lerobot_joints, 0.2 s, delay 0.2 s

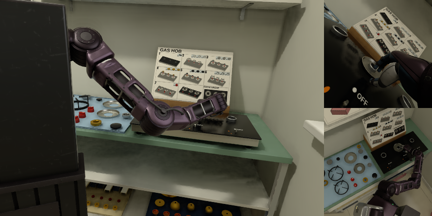R joints -43 31 83 76 103 -63 -68, 122 -641 85, 44 -15 -89, 85 -24 47, 26, tips 13 17 105, 20 55 105, 5 55 105, -9 34 55, -18 33 50. Torso joints 711. Base. Camera -638 -135 417, 87 -37 -33, -37 -93 6
{"j1.pos": -42.6, "j2.pos": 30.8, "j3.pos": 82.6, "j4.pos": 76.5, "j5.pos": 103.3, "j6.pos": -63.5, "j7.pos": -68.1, "grip.pos": 32, "thumb_x.pos": 12.7, "thumb_y.pos": 16.7, "thumb_z.pos": 105.0, "index_x.pos": 19.7, "index_y.pos": 54.9, "index_z.pos": 105.4, "middle_x.pos": 5.0, "middle_y.pos": 55.3, "middle_z.pos": 105.0, "ring_x.pos": -8.6, "ring_y.pos": 34.3, "ring_z.pos": 55.0, "little_x.pos": -17.8, "little_y.pos": 32.8, "little_z.pos": 49.8, "t1.pos": 711.0, "forward.pos": 0.0, "left.pos": 0.0, "turn_left.pos": 0.0}

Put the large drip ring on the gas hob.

{"j1.pos": -46.1, "j2.pos": 32.0, "j3.pos": 83.2, "j4.pos": 80.1, "j5.pos": 101.3, "j6.pos": -63.2, "j7.pos": -62.1, "grip.pos": 24, "thumb_x.pos": 12.6, "thumb_y.pos": 23.3, "thumb_z.pos": 104.9, "index_x.pos": 19.7, "index_y.pos": 55.0, "index_z.pos": 105.4, "middle_x.pos": 4.9, "middle_y.pos": 54.9, "middle_z.pos": 105.0, "ring_x.pos": -8.6, "ring_y.pos": 34.5, "ring_z.pos": 55.1, "little_x.pos": -17.6, "little_y.pos": 33.1, "little_z.pos": 50.0, "t1.pos": 711.1, "forward.pos": 0.0, "left.pos": 0.0, "turn_left.pos": 0.0}
